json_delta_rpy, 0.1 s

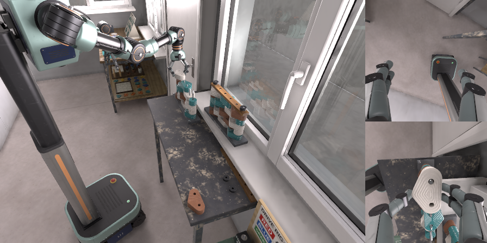R 659 -97 193, 4 -2 -100, 92 -38 5, 52, tips 0 -34 145, 12 35 146, -12 35 146. L 424 327 176, 0 0 -100, 0 -100 0, 126, tips 0 75 145, 12 -74 147, -12 -74 147. Base. Camera -112 -1030 782, 51 59 -62, 76 -65 0

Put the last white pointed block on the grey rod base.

{"right": {"position": {"x": -0.6, "y": -0.5, "z": -6.3}, "grip": 0.30}}
